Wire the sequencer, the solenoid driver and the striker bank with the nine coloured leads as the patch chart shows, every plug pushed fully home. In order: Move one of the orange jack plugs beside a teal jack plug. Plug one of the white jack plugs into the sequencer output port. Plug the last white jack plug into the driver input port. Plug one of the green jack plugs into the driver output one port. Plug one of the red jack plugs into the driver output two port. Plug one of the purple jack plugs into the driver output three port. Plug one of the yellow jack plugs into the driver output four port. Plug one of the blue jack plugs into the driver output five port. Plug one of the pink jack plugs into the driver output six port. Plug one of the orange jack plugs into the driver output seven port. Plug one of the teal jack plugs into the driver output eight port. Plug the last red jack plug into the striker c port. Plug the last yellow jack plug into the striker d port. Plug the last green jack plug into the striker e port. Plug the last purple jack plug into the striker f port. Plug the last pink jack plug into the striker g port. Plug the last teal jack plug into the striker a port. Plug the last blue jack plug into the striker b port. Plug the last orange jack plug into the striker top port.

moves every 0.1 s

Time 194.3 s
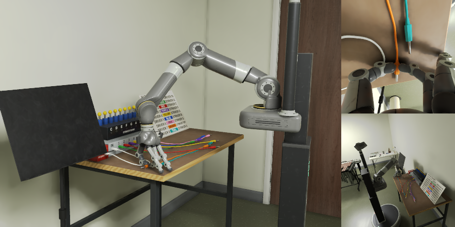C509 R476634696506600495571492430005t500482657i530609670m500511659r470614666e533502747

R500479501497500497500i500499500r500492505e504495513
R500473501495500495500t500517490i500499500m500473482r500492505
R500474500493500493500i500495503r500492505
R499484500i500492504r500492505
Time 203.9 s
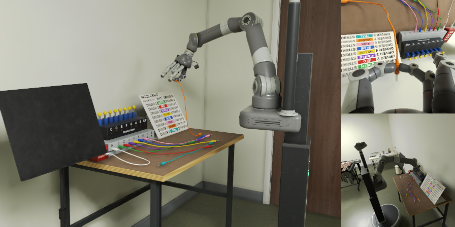C509 R505546850454589493453469417005t500483657i530595677m500510660r470595677e609461790

R473540463494499498500
R475542464494498498500
R478544465494498498500
R481546466493498498500
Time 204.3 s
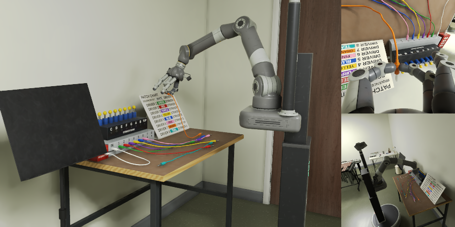C509 R495565834458589484453463420005t500483657i530595677m500510660r470595677e601466794

R483548467493498498500
R485549468493498498500
R489551469492497498500
R492552471492497498500
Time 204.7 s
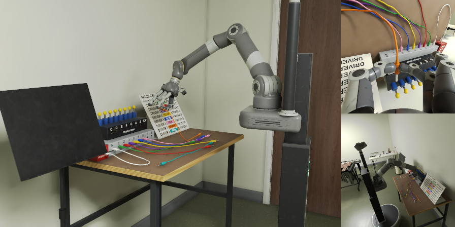C509 R489588820462588471455455423005t500483657i530595677m500510660r470595677e593475802

R494553473492497498500
R495554475491496498500
R496556479489495497500
R496556484488495497500
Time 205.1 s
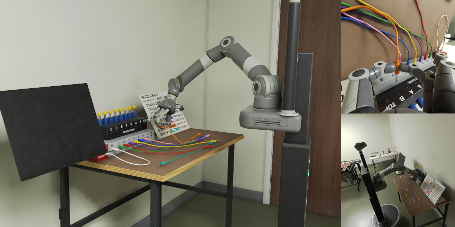C509 R487612809468584456458446427005t500483657i530595677m500510660r470595677e585492812

R492547492492496498500
R489534500496498499500
R488520504
R489510506
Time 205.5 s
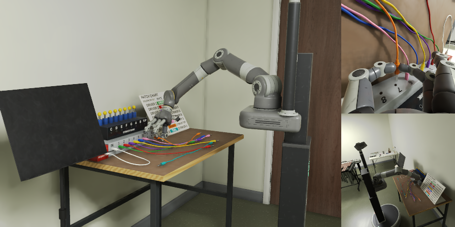C509 R482625809471581449459442430005t500483657i530595677m500510660r470595677e577509817

R493503504
hold
hold
hold
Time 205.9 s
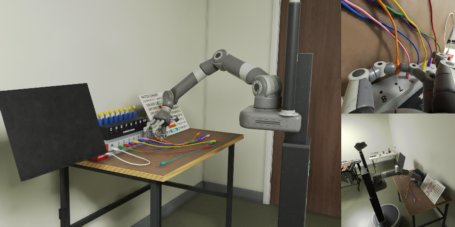C509 R481626809471581450459442430005t500483657i530595677m500510660r470595677e576511817

R498500502
R495501504
R493501505
R492500505
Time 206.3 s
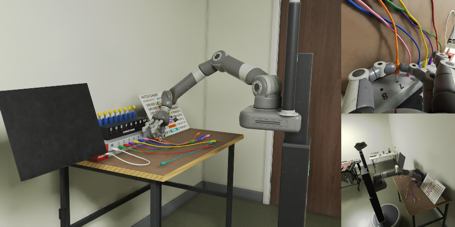C509 R478626811471581450459442430005t500483657i530595677m500510660r470595677e574513817

R490499505
R489499505
R489500506
R489500507
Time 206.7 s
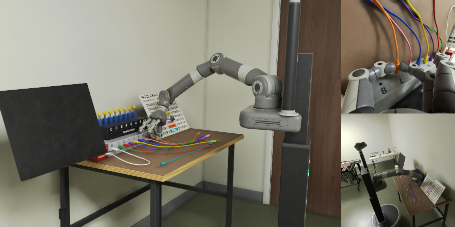C509 R474626813471581449459442430005t500483657i530595677m500510660r470595677e571516816

R489500506
R488499507501500501500
R488499508
R491499506
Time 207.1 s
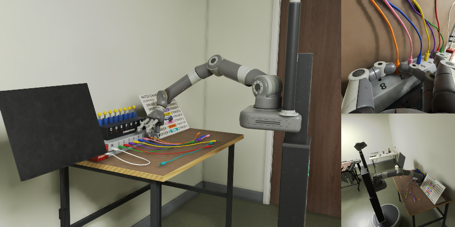C509 R471626815471581450459442430005t500483657i530595677m500511660r470595677e569519815

R493499505
hold
hold
R498499502t500509495m500485491
R501498500t500500501m500499500
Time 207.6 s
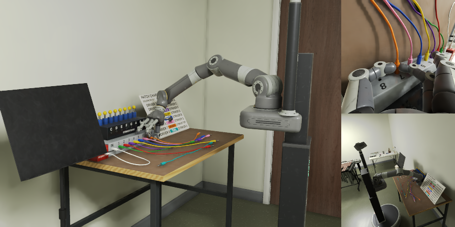C509 R471626815471581450459442430005t500483657i530595677m500511660r470595677e569518815

R501499499t500498500m500501500
R501499499t500497499m500502499
Rt500497499m500503499
R501498501t500492500i500509496m500510499r500508496
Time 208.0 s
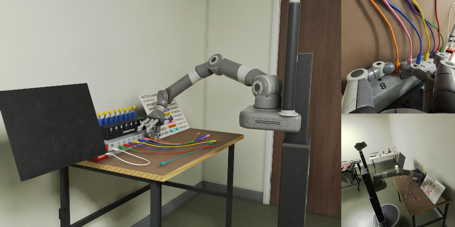C509 R472626815471581450459442429011t500479657i530595677m500513660r470595677e569517816

R503493504t500492500i500517491r500517491
R507486505t500496500i500521487m500507500r500518489
R512482493501497499500t500500501i500517488r500515490
R515481477502492499500t500502500i500513490r500512491
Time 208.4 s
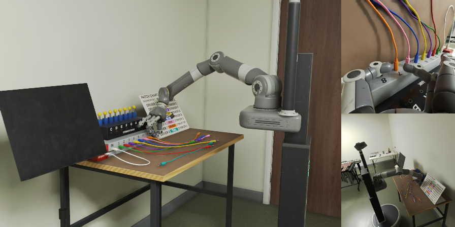C509 R475620815472582450460443428025t500474657i530615665m500522660r470613666e572512815

R516482460505484498500i500509493r500511491
R516485449507477497500t500501500
R515488443509475496500i500502498r500505496
R514491441509475497500i500502498
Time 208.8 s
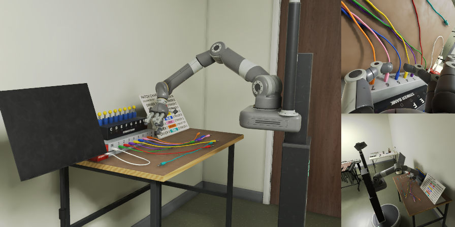C509 R482614794489588453482452414024t500475658i530622659m500522660r470623658e570498807

R512494440508475498500i500503497
R511498440508475499500
R510500440509476500500i500504496
R510502439509477501500
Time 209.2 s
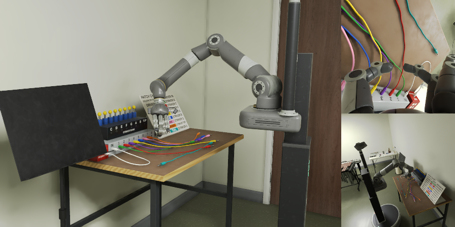C509 R488613768505593464516464408024t500475658i530622660m500522660r470625657e563489794

R510503440508477502500
R509505441507477502500
R507506440507477503500
R506506440508477504500
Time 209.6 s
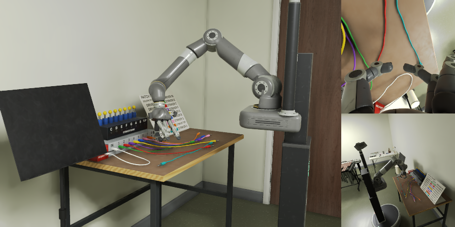C509 R492615742511597478549476416024t500475658i530622660m500522660r470625657e556484779

R506506440508476505500
R506507441507475505500
R505507445506477506500
R504507451504480506500
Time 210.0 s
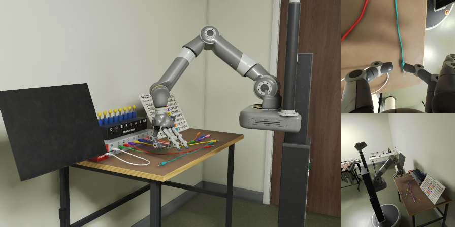C509 R494618717509599493578489438024t500475658i530622660m500522660r470625657e548482761

R503505468502487504500
R501504486
hold
R500500500500500500500
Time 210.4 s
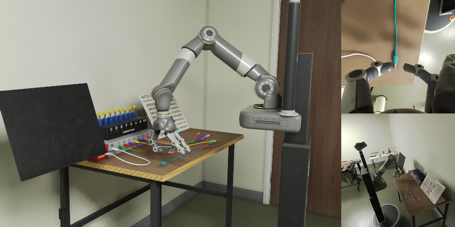C509 R495620708506600496585493447024t500475658i530622660m500522660r470625657e546482754

hold
hold
R499508501
R499517500
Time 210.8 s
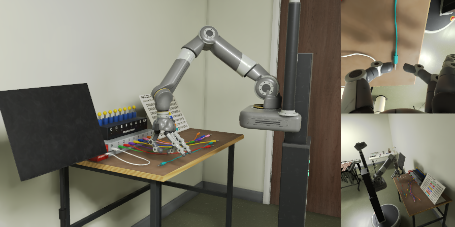C509 R495621708506600497585493447024t500475658i530622660m500522660r470625657e546483754

R500522499
R500522500
R500519500
R500515500t500504500i500503497m500496500
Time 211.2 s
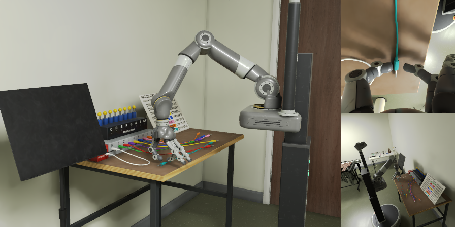C509 R495631708506600496585493447024t500475658i530622660m500522660r470625657e541489753

R500511500t500505500
R500507500m500496500
R501504500t500504500m500496500
Rt500503500m500496500
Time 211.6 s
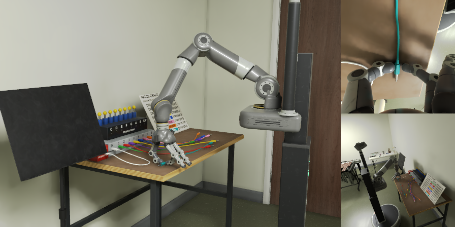C509 R494634708506600497585493447015t500480657i530621660m500518660r470625657e540491753

Rm500496500
Rt500503500m500496500
Rt500500501m500496500
R501499500t500501499i500503497m500496498
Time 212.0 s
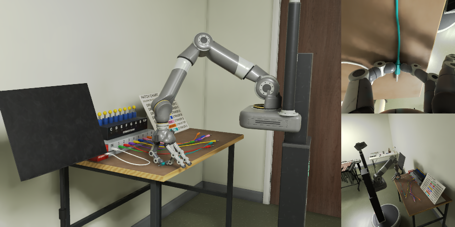C509 R494634708506600497585493447009t500482658i530621660m500514660r470625657e540491752

R500489500499500498500t500508495i500500499m500486491r500496503
R500479500497500496500t500515491i500496503m500477484r500493506
R500473501496500494500t500516490i500494505m500476484r500493506
R499474500495500492500t500517491i500494504m500476485r500492506
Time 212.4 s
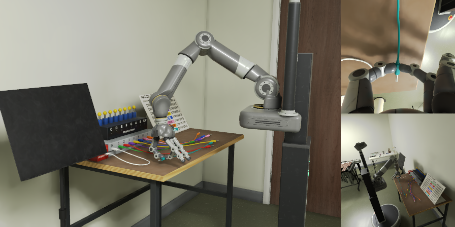C509 R495627708511599493584487447005t500484656i530614666m500512658r470619662e542488757

R499484500i500496503r500492506
Ri500496502m500475484r500492506
Ri500495503r500492505
Rm500474483r500492505
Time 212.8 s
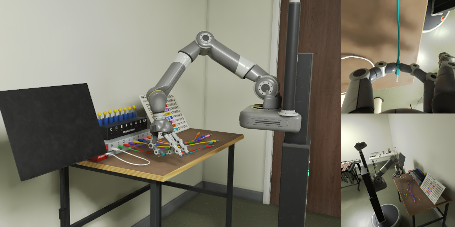C509 R495623708515598490584482448005t500485657i530608670m500512659r470610669e543489759

R500500500i500494504r500493504
R500497500i500494503r500493504
R501484502
R503469506t500515490r500495502
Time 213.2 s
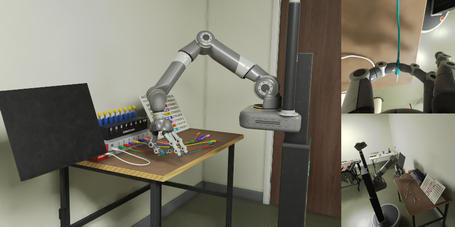C509 R495620708515598490583482448005t500484657i530601674m500512659r470601674e544487759

R507456513i500496502
R510449521499501499500i500495502r500497501
R513448528499504498500r500496502
R515450533499508498500
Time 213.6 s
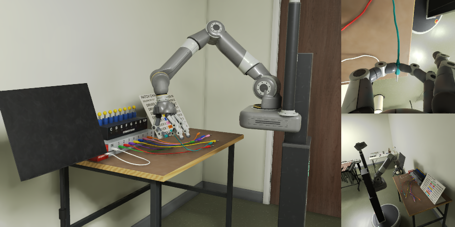C509 R499599717515598489582481446005t500484657i530596676m500512659r470597675e558473764

R517453536498513498500i500498501
R519456538498516498500
R519458540497518498500
R519460541497519498500
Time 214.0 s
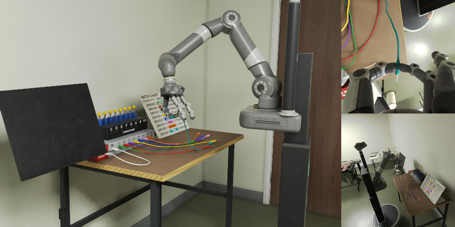C509 R506579733513598483567479429005t500484657i530595676m500512659r470594677e579460767

R520461542497519498500
R520461543497519498500
R520462544497518499500
R520463544497518499500
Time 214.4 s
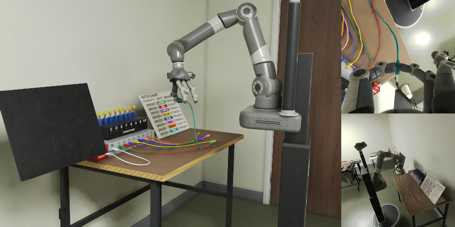C509 R515562751507597475545475414005t500484657i530594676m500512659r470594677e598451762

R520463544497518499500
R520463544497518499500
R520463545497518499500
R520464544497518500500
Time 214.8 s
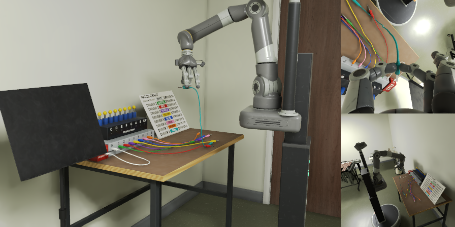C509 R524545770500595470520471406005t500484657i530594677m500512659r470594677e609447752

R519465542497518500500
R518466540498517500500
R517468538498517500500
R516469536498517500500
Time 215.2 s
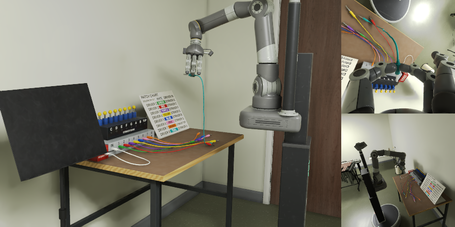C509 R532530788490594468495467406005t500484657i530594677m500512659r470594677e613446748

R515470533497516500500
R513471530498515501500
R512473528498515501500
R511473524498515501500
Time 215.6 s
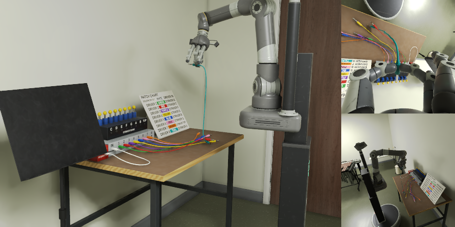C509 R537517801481593468473464411005t500484657i530594677m500512659r470594677e614446748

R509473522498514501500
R508472521499513501500
R507471518499510501500
R507470516499507501500
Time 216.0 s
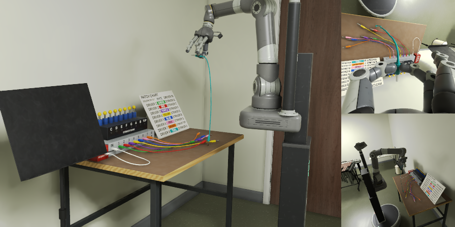C509 R541504811473592471457461419005t500484657i530594677m500512659r470594677e615446749

R506470518501506501500
R505472521502505501500
R507478524503505501500
R508483529504506502500
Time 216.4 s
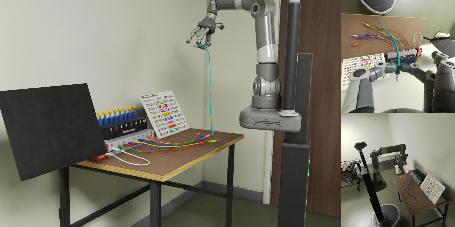C509 R544492820469592476451463421005t500484657i530594677m500512659r470594677e615446753

R508487532504506503500
R508489533504506502500
R508492533504506502500
R509493533504505502500e505504517
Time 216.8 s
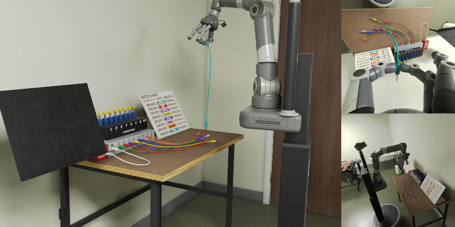C509 R547487835464592484445465424005t500484657i530594677m500512659r470594677e616448760

R510495533504505502500
R510496535504505502500
R508497534504505502500
R508498534504505501500
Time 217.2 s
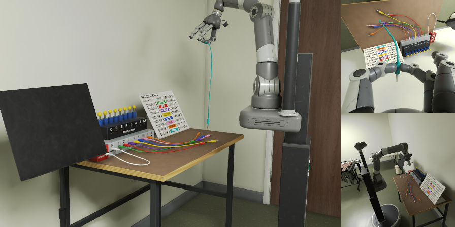C509 R551485850461592492440468427005t500484657i530594677m500512659r470594677e617450769

R509499534504504501500
R509499534504504502500
R509501535504505502500
R509502534504505501500
